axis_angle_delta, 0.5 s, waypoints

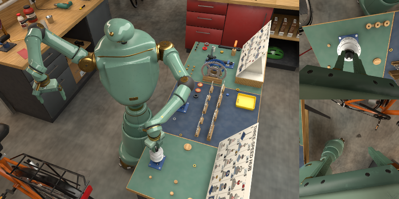R 306 -419 1269, 0 0 -100, 0 -100 0, 110. L 543 91 1000, 0 0 -100, -63 78 0, 24. Base. Camera 1226 52 2143, -68 3 -73, 13 99 -8

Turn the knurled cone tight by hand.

right position: 0.0 0.0 0.0
left position: 0.0 -0.1 -0.1; rotation: 0.00 0.00 -1.00 62.8; gripper: 0.0
